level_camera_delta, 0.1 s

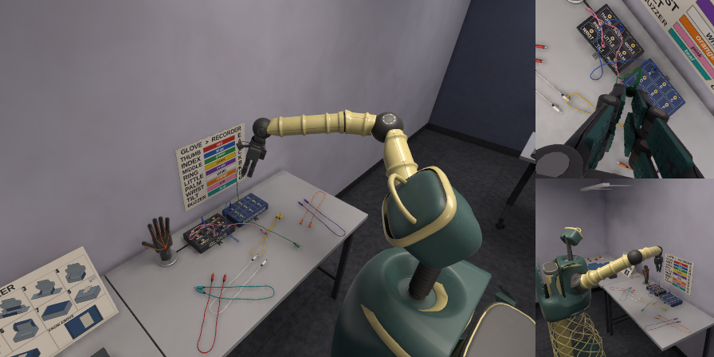R -70 787 1172, -29 96 4, 16 1 99, 11. Base. Camera 1152, 2 58 82, 100 -3 0

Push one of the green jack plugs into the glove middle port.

R465540506501502502489 B500500500
